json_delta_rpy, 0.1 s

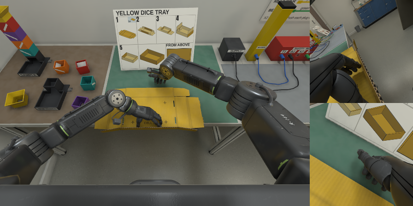R 597 -6 836, -27 25 -93, 96 1 -28, 0, tips 54 80 67, 20 68 88, 4 70 94, -11 66 89, -27 58 76. L 386 26 820, -21 -17 -96, -1 99 -17, 81, tips 13 10 103, 18 -89 104, 3 -90 105, -11 -90 102, -24 -88 86. Base. Head 0 57. Camera 124 0 1424, 54 0 -84, 0 -100 0

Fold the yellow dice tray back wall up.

{"right": {"position": {"x": -0.2, "y": -0.2, "z": -4.3}}}
